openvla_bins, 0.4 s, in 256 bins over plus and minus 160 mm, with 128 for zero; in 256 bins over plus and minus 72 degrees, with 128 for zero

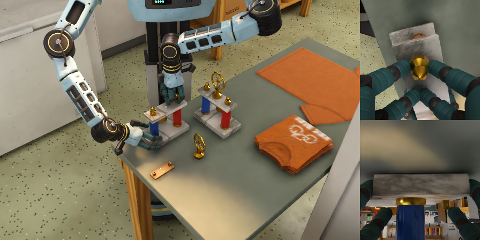R -112 59 1354, 60 12 79, -64 -51 57, 91, tips 19 -52 131, 19 55 130, -19 42 132, -19 -42 132. L -28 -74 1319, 0 74 67, 44 60 -66, 15, tips 18 15 130, 19 -16 131, -19 -5 130, -19 5 130. Base. Camera 985, 0 -74 -67

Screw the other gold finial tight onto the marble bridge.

128 128 128 128 128 128 173 128 136 128 128 116 127 128 116 127 128 140 127 127 125 131 128 150 148 0 128 128 128 128 128 128 128 128 128 128 128 128 128 128 128
